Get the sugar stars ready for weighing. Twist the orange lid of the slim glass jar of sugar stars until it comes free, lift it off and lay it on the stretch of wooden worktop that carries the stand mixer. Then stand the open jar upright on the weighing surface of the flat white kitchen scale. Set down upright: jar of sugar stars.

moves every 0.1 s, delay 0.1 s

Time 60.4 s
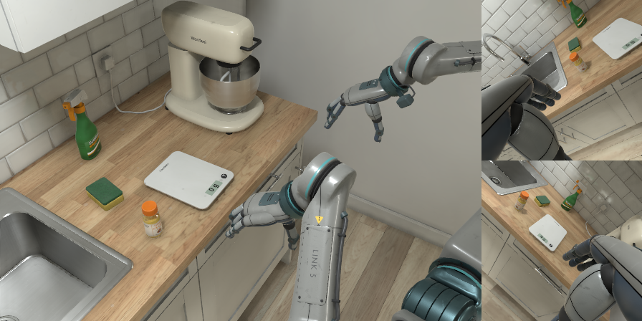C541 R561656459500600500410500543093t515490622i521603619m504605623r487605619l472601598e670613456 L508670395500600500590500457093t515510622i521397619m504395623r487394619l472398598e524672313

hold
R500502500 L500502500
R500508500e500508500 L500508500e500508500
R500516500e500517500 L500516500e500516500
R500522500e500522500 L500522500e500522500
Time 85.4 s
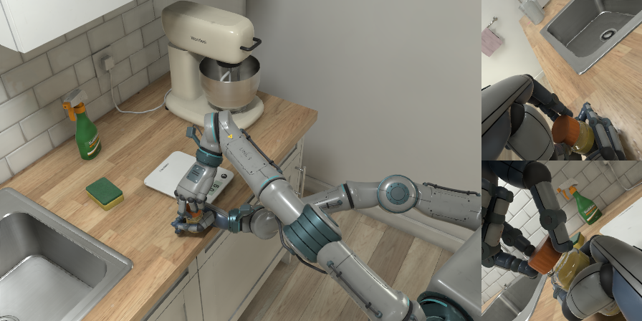C541 R457722446416511446445487583000t518547614i522554621m505542616r488549617l475563608e592701451 L467709448500600501560500580027t503478621i525438623m506434624r493471564l483469557e531670396

R499512507494506499500e501504500 L502504503499496500500
R499512507494507499500e500505500 L502504504499494500500e507503511
R500512506494506499500 L501504504m500529482
R501513505 L499505504t510449471i495534487m500524485
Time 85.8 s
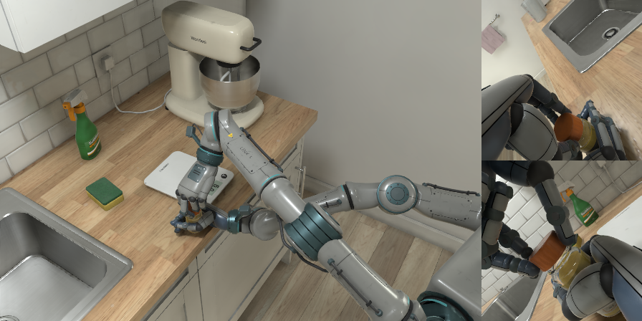C541 R457722446414510450449488585000t518548614i522555621m505542616r489549617l474562608e592701451 L468708448501600501557499582028t520480622i524434623m505439622r493471564l483469557e532670398

Lt501450474m501520488
Lt494452476m500517490
Lt490453476i497535486
R502512502 L499506506t488453476m500514490
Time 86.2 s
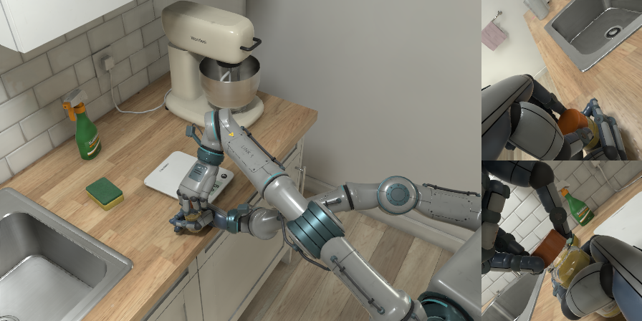C541 R456722447413510451450491586000t519549614i522557621m505542616r489548617l474561608e592701450 L468708448500600502556499583022t537477620i522434623m505446619r493471564l483469557e533670399

R502510502 L500506508
R502509502e502506506 L501506509t486453476i497534487m499515490
R502508502 L502506510t485453476
Lt484452476
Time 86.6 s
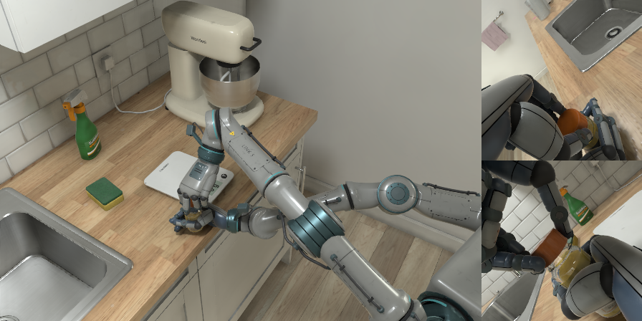C541 R456722447413510451450493587000t519549614i522557622m505542616r489548617l474561608e592701451 L468708449500600501556499583023t536477620i522433623m505445620r493471564l483469557e533671400

hold
Lt489451474i495534487m499520488
hold
Rl499497500 L499501502500500500500t498452474i494534488m499525486
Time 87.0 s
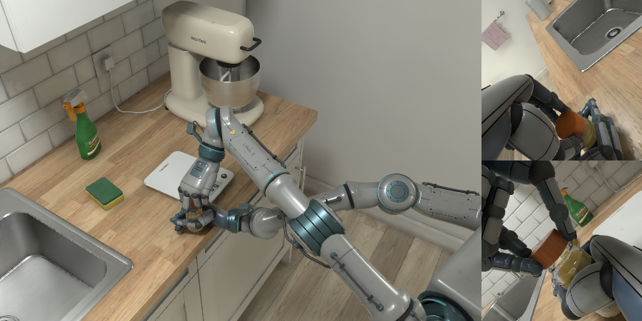C541 R457722448413509452451492587000t519549614i522557621m505542616r489548617l474562608e593702452 L468708450499600501555500583028t520478622i525432624m506437622r493471564l483469557e534672401

hold
Rl500495499 Lt504452474m499528484
Rl502492499
hold
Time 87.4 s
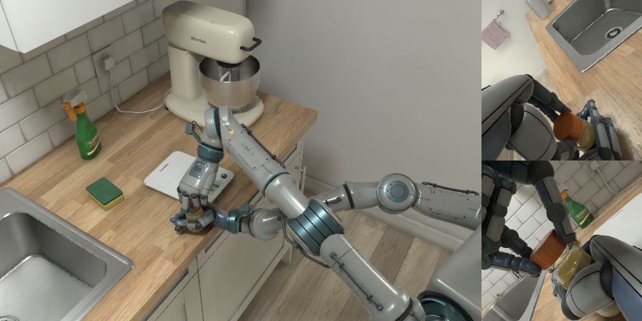C541 R457722448413509452452490587000t519549614i522556621m505542616r489548617l473562608e592701452 L468708450499600501555499584028t512478621i525433623m505435623r493471564l483469557e534672401

Rl501497499 L499501501500500500500
Rl502493499
Lt508452474i495532488
hold
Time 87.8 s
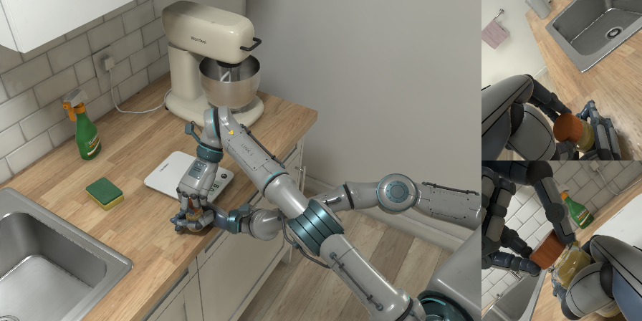C541 R457722448412509453452489587000t519549614i522556621m505542616r489548617l472563608e592701452 L468708450499600502554499584028t510478621i525434623m506435623r493471564l483469557e534672401

R500508501r500501500l504492499 L501501502t507460483i496524492m499522489
L503504504499502500500t502485497i499508498m500508497l500499500
R500507501 L505507506498504499500t500501500i500499500m500499500r500500499l500500499
Rr500499500e500506503 L504506506498504499500t499503500i499498500m501497500r500500501l500501500
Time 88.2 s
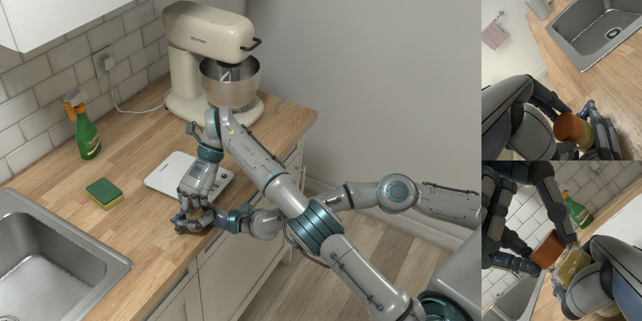C541 R457722448412509453452489587000t519549614i522556621m505542616r489549617l472563608e592701452 L468708450499600501556500583030t511478622i526432623m506434623r493471564l483469557e534672401

R499506501 L503506505499504499500t498506500i499497500m500496500r500500501l501500500
L502505504500504499500t501512499i499489499m500485499r499500503l500500506
R500505500 L500504503500506500500t503512500i499485499m500479499r499501506
Rl505493499 L498502503500519500500t504506500i498486498m500487499r499499509l500499510
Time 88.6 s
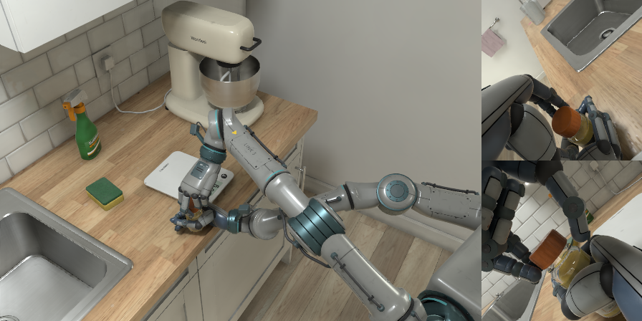C541 R457722448412509453452491587000t519549614i522556621m505542616r489548617l472562608e593702452 L469709451500600500562500578056t512489621i525418623m506418623r492471568l482470560e533669399

L497499502500534500500i498495500m500497500l500498506e488476457
R501505500 L496498501501544499500t502499500i499502500r500498506l500499504
L496498502501550499500t501499500i500505500m500502500r500499503l500499502
L497498503501553500500r500499503l500499504e477502441
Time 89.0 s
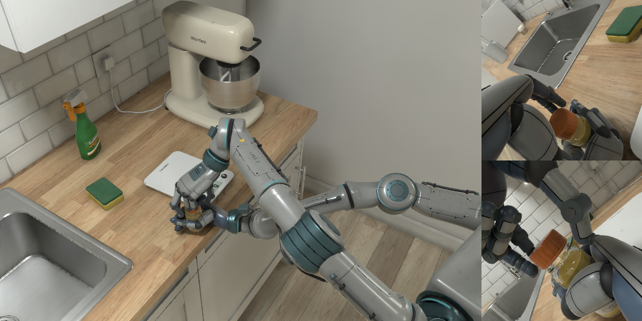C541 R457722448413510452452491587000t519549614i522556621m505542616r489548617l472562608e593702452 L467709451501600499596500528060t515490622i523415623m506415623r492469576l482468567e527661378

Rt502526482r500501500l506493499 L499499502501554500500i500501500l500499504
L499500501501554500500
L499501501501555500500e480529458
Rr500499500 L499501501501553500500
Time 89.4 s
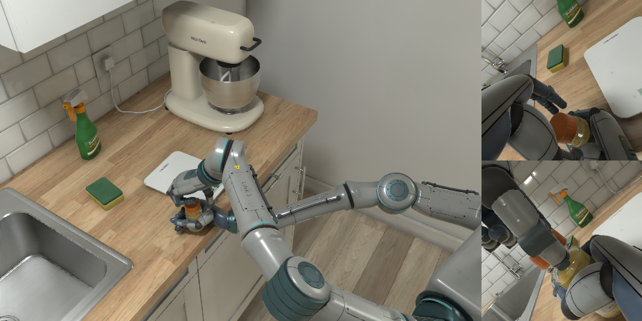C541 R457722448413510452452491587000t519549614i522556621m505542616r489549617l473563608e593702452 L467708452500600499591499458059t515489622i524416623m506416623r492469578l482468570e520666361

L498501500501552500500
Rl506496499 L498501500501552499500
Rl506509500 L498501500501552499500e491523511
R500505501r500501500 L498501501501550499500
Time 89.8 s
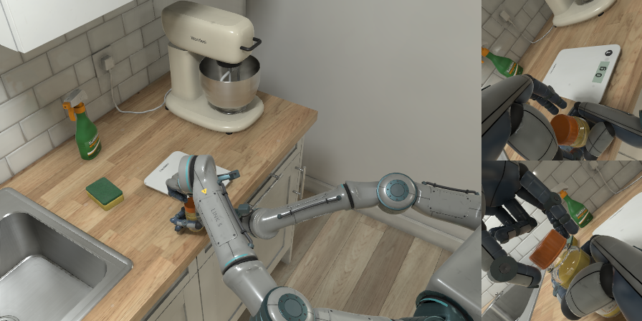C541 R457722448413510452452491587000t519549614i522556621m505542616r488548617l473566608e593702452 L467708452499600499524499403059t515489622i523416623m506416623r492469578l482468570e513679356

L498502501501545499500
Ri498479491r500499500l504499500 L499501502500541499500
L500502501500528500500
Rt504525483r500497499 L500502501500513500500
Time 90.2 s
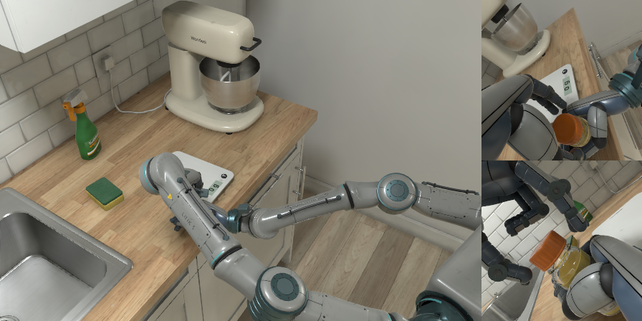C541 R456722448413510453452491587000t518549614i521556621m505542616r488550618l474571608e593702452 L467708452500600500470500405059t515489622i523416623m506416623r492469578l482468570e513682368

Rr500498499
hold
hold
hold
L499501501
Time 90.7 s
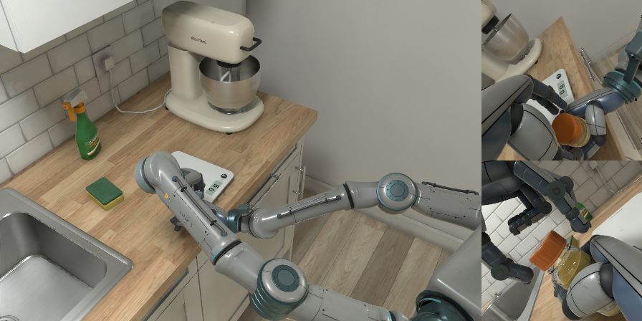C541 R456722448413510453452491587000t518549614i520557621m505542616r488549617l474570608e593702452 L467708452500600500465500406059t515489622i523416623m506416623r492469578l482468570e514683373

L499502502
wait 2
Li500502500m501501500
L498501500500502500500t500490500i500513500m501512500
Rt505526482l503498500 L498501499500505500500i500513500m500512500
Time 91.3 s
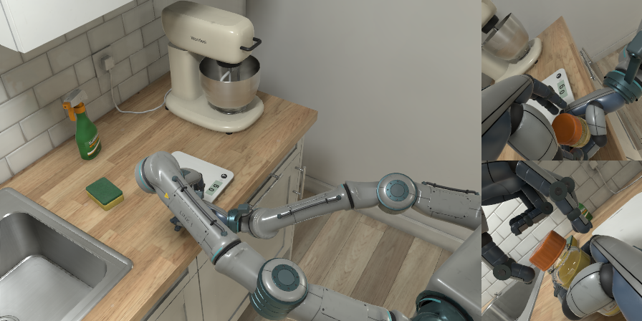C541 R456722448413510453452491587000t518549614i520557621m505542616r488549617l474570608e593702452 L467709452500600500465500406058t515489622i523416623m506416623r492469578l482468570e514683373

L498501499500506499500t500491500i500512500m500512500
Lt500495500i500505500m500505500
L499501501499490500500t500496500i501500500m500505500
L499501501499477500500t500497499i499506499m500504499r500500499e492499461
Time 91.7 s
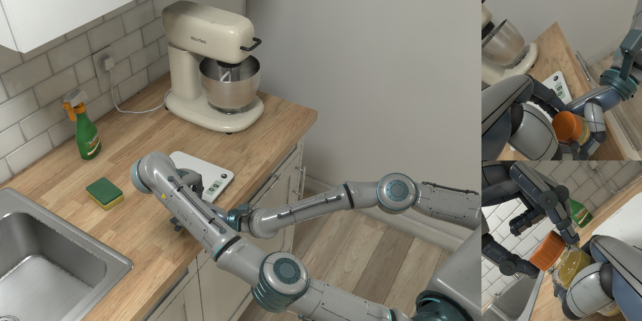C541 R456722448413510453452491587000t518549614i520557621m505542616r488549617l473570608e593702452 L467709452500600501459501409036t515480622i524429623m506429623r492469578l482468570e515683377

L499501499500472500500t503477492i498516496m499513495r500501496l501501497
L499501500500467500500t506460482i497526493m499522490l501501496
L500501501500456500500t507457478i497527491m499523489r500501496l502501496
L500500501501448501500t507454476i495530491m499527488r500501496l502500496e505485468
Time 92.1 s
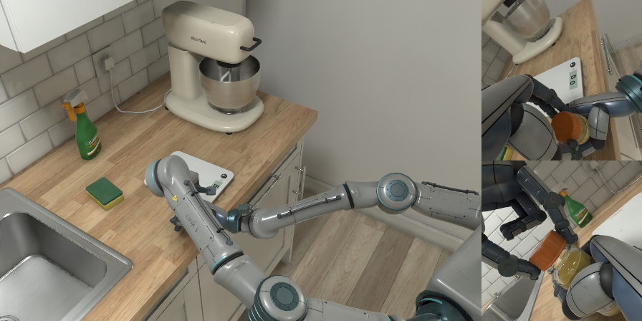C541 R456722448413510453452491587000t518549614i520557621m505542616r488549617l473570608e593701452 L467709451500600499498499400031t514478621i525431623m506432622r492469576l482468568e512682361

L501500501501446501500t509454475i494530490m498527487r500501496l502500496
L500500502500447500500t509457478i496529491m499526489r500501496l501501496e514469499
L499500502500448500500t506463483i501527492m503520491r500501496l500501496
L499500502500447501500t504471489i498522494m502516493r500501496l500501496
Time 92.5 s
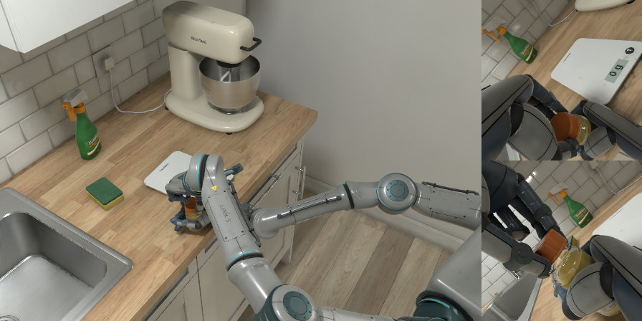C541 R457722448413510452452491587000t518549614i520557621m505542616r488549617l473570608e593702452 L467708451501600500576499435029t514477621i528433623m505434623r492471571l484469562e518668356

L499500502499446501500t506478494i493514497m499513495r500501496l500500496e521471540
L499500502499445501500t508487497i496510498m499509497r500501496
L498501502499444501500t508492499i497508499m500506498r500500496l500499498e524489559
L499501501499445501500t508494499i498507498m500505498r500500496
